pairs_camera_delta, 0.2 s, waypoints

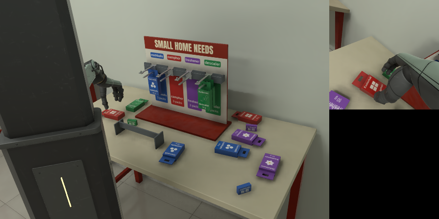R -269 -39 1557, 8 87 49, 52 -45 73, 71, tips 20 11 149, 31 101 150, 8 101 150, -13 49 80. Base. Camera 1522, -9 -88 -47

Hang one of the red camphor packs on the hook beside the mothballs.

position x=-1 y=+11 z=+6 rotation rx=-1.0 ry=-0.3 rz=-0.9 grip=+1 thumb thumb_x=+0 thumb_y=+0 thumb_z=+0 index index_x=+0 index_y=+0 index_z=+0 middle middle_x=+0 middle_y=-1 middle_z=+0 ring ring_x=+0 ring_y=+0 ring_z=+0 | base forward=+0 left=+0 turn_left=+0.0
